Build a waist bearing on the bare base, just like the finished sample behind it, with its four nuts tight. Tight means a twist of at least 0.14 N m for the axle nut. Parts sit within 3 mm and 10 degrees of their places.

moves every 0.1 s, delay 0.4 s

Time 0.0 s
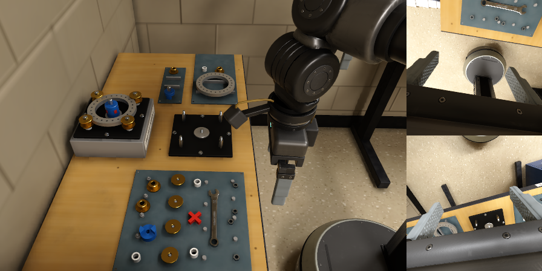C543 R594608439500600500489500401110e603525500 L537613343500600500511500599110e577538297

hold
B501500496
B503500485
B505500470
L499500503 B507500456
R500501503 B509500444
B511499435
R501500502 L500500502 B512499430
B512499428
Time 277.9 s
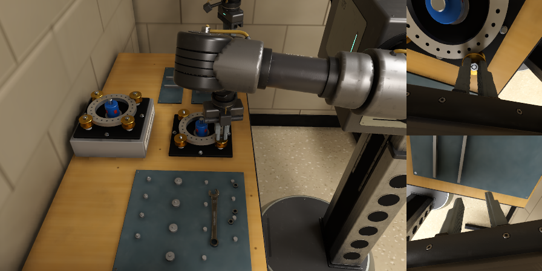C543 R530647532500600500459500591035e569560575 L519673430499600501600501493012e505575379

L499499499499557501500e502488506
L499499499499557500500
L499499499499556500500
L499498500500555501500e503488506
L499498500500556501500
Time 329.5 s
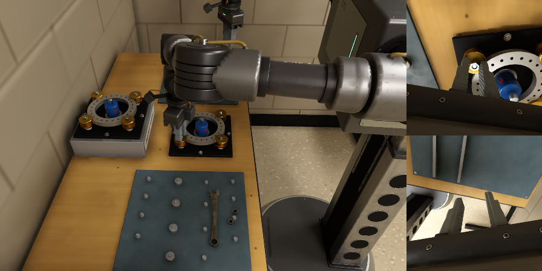C543 R530647532500600499459500591035e569560575 L488673431500600501536499593012e504581377

hold
L500500500499522500500
L500500500499544500500
L500500500500555500500
L500500500500556501500e502484505
L500500499500556501500
L500500499500556500500
L500500499499556500500e502485508
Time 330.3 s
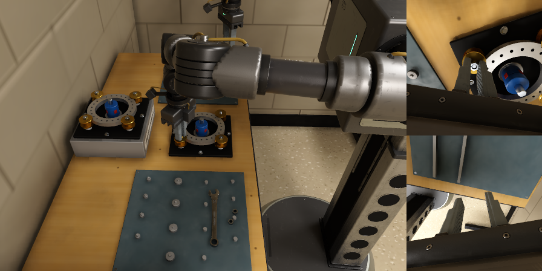C543 R530647532500600499459500591035e569560575 L488673431500600500570500572012e505578378

L500500499499556501500
L500500499499556501500
L500500499500556501500e502492505
L500499499500556500500e502495503
L500499499500556500500e501498501
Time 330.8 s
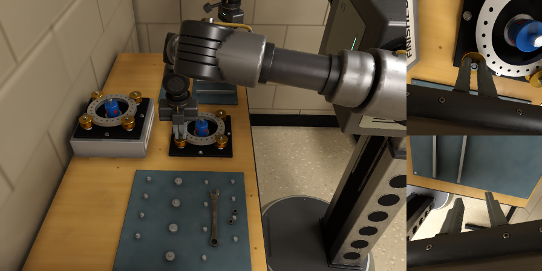C543 R530646532500600500459500591035e569559575 L488673431500600501598500479012e506570382

L500499499500556501500e500500500
L500499499500556501500
L500499499500556501500e500500501
L500499499499556501500e500500500
L500499499500556500500e500501500
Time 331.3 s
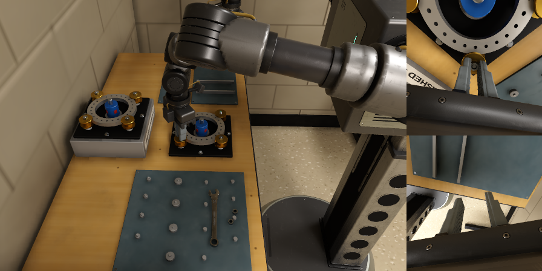C543 R530647532500600499459501591035e569560575 L488673431500600501534501406012e507568383

L500499500500556500500e500501499
L500499500500556500500e500500500
L500499500500555500500e500499500
L500499500500556501500e500499500
L500499500500556501500e500498501
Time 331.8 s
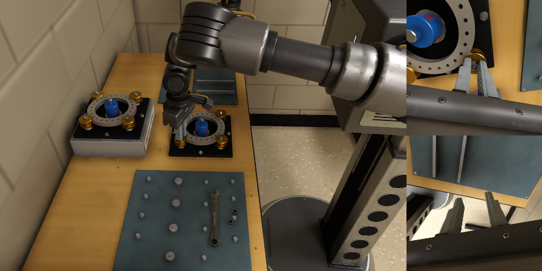C543 R530647532500600499459500591035e569560575 L488673431500600500439500421012e507568383

L500499500500556500500e500499500
L500499500500556500500e500501499
L500499500500556500500e500500500
L500499500500552500500
L500499500500534501500
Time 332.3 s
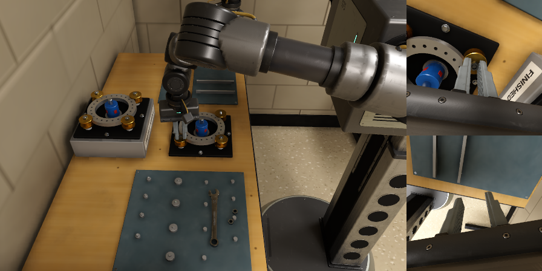C543 R530647532500600500459500591035e569559575 L488673431500600500400500509012e507567384

L500499500500514501500
hold
hold
hold
hold
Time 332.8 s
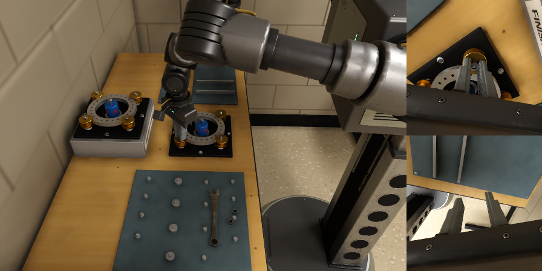C543 R530647532500600500459500591035e569559575 L488673431500600500437499578012e507566384

L500498500
hold
hold
L500498500500500500515
L500498500500500500509
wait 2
L501500499500488500500
L501500499500466500500
L500500500500450500500
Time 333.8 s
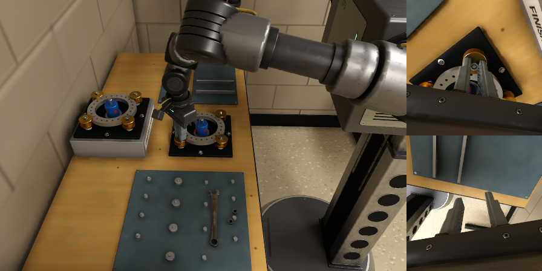C543 R530647532500600499459500591035e569559575 L488673431499600500437499578026e507565385

L499500500500445500500
L500500500500444500500
L501500500501444500500
L500500500501444500500
L500501499500444499500
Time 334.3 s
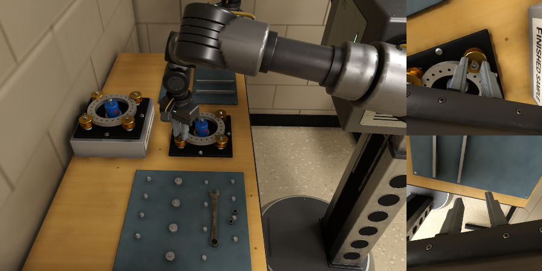C543 R530647532500600499459500591035e569559575 L488672431499600500407499538021e506570382

L500500499500444500500
L500500499500445500500
L500500500500444500500e500504499
L500500500500444500500
L501499501500444500500e500499501
